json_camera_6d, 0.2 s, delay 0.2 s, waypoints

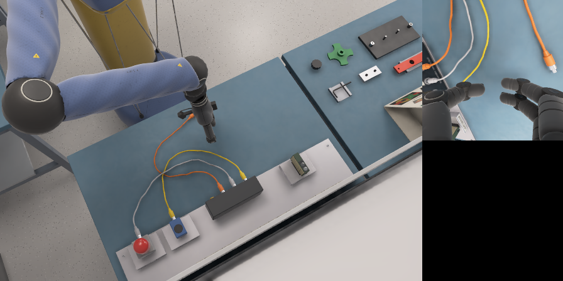R -1 -35 1288, 21 53 82, -18 -81 56, 28, tips 0 -26 158, 15 25 160, -15 25 160. Camera 1274, 1 -34 -94
{"arm": {"position": [-0.001, -0.035, 1.288], "rotation": [-0.962, 0.264, 0.076, -0.177, -0.808, 0.562], "gripper": 0.028, "thumb": [0.000, -0.026, 0.158], "index": [0.015, 0.025, 0.160], "middle": [-0.015, 0.025, 0.160]}}

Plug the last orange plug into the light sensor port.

{"arm": {"position": [-0.053, -0.090, 1.324], "rotation": [-0.767, 0.599, -0.229, -0.642, -0.704, 0.304], "gripper": 0.028, "thumb": [0.000, -0.026, 0.158], "index": [0.015, 0.025, 0.160], "middle": [-0.015, 0.025, 0.160]}}
